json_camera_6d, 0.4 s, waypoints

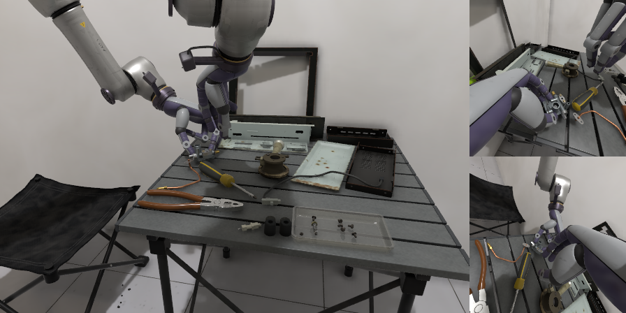R -32 -57 636, 11 87 48, -44 -39 81, 26, tips 16 30 137, 24 73 138, 5 73 138, -11 31 88. L -80 -15 769, 19 95 -23, -95 13 -28, 30, tips 17 -29 136, 24 -73 137, 6 -79 137, -11 -28 70. Camera 320, -1 -91 -40
{"right": {"position": [-0.032, -0.057, 0.636], "rotation": [-0.891, 0.298, -0.342, -0.441, -0.394, 0.806], "gripper": 0.026, "thumb": [0.016, 0.030, 0.137], "index": [0.024, 0.073, 0.138], "middle": [0.005, 0.073, 0.138], "ring": [-0.011, 0.031, 0.088]}, "left": {"position": [-0.080, -0.015, 0.769], "rotation": [0.234, -0.272, -0.933, -0.952, 0.128, -0.276], "gripper": 0.030, "thumb": [0.017, -0.029, 0.136], "index": [0.024, -0.073, 0.137], "middle": [0.006, -0.079, 0.137], "ring": [-0.011, -0.028, 0.070]}}

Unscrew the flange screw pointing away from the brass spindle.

{"right": {"position": [-0.035, -0.047, 0.642], "rotation": [-0.980, 0.198, -0.038, -0.118, -0.412, 0.903], "gripper": 0.031, "thumb": [0.016, 0.028, 0.137], "index": [0.025, 0.076, 0.138], "middle": [0.005, 0.076, 0.138], "ring": [-0.011, 0.031, 0.089]}, "left": {"position": [-0.081, -0.010, 0.769], "rotation": [0.235, -0.270, -0.934, -0.953, 0.126, -0.276], "gripper": 0.015, "thumb": [0.014, -0.052, 0.129], "index": [0.025, -0.068, 0.136], "middle": [0.005, -0.060, 0.130], "ring": [-0.011, -0.028, 0.071]}}
